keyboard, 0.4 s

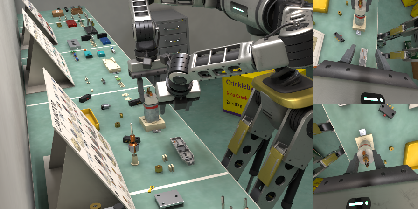R -63 543 1435, 0 100 0, -96 0 -28, 39. L 10 523 1277, -11 75 65, 99 0 17, 59. Base. Camera 642, -3 37 93, 100 8 0

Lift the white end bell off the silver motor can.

R> x10 L> f17 w31 i7 q13 j2 z8
